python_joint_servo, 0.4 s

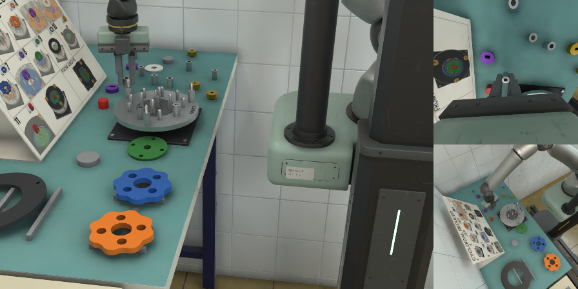R joints -60 50 17 83 -17 49 71, 245 568 48, 0 0 -100, 19 -98 0, 15. Torso joints 533. Camera -1028 182 614, 86 12 -49, 14 -99 1
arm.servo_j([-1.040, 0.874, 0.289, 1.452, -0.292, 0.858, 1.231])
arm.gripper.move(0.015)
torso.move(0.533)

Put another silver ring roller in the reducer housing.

arm.servo_j([-1.165, 0.771, 0.298, 1.503, -0.262, 0.907, 1.361])
arm.gripper.move(0.000)
